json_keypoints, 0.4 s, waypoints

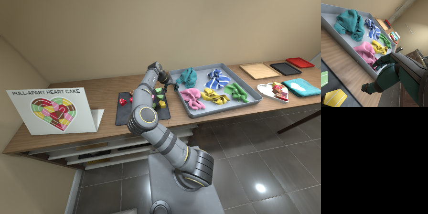R 538 -16 168, 1 0 -100, 11 -99 0, 53, tips 13 7 105, 17 73 106, 3 72 105. Base. Head -10 52. Camera 14 148 677, 61 -11 -79, -17 -98 0
{"arm": {"points": [537.1, -16.0, 287.9, 533.7, 20.1, 167.9, 541.9, -52.3, 168.0], "thumb": [13.1, 6.8, 104.7], "index": [17.2, 72.6, 105.7], "middle": [3.2, 71.9, 105.1]}, "base": [0.0, 0.0, 0.000], "head": [-0.175, 0.907]}

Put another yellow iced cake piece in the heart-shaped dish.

{"arm": {"points": [537.2, -16.4, 287.9, 533.9, 19.9, 167.9, 542.0, -52.5, 167.9], "thumb": [13.2, 6.4, 104.7], "index": [17.3, 72.8, 105.7]}, "base": [2.4, 53.0, -0.001]}
